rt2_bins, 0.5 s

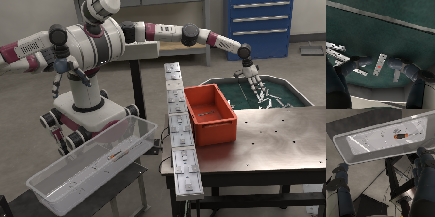R 479 -281 448, 0 0 -100, 0 100 0, 126, tips 0 -75 145, 23 74 147, 0 74 147, -23 74 147. L 740 694 135, 26 9 -96, -80 58 -16, 25, tips 0 22 127, 23 -102 129, 0 -21 131, -23 -102 129. Camera 1711 -818 1045, -67 56 -50, 68 73 -8

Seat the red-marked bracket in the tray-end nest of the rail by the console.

0 128 128 128 128 128 128 0 128 128 128 128 128 128 128 128 128 128 128 128 128 128 127 128 128 128 227 128 124 128 128 128 128 128 135 128 128 128 128
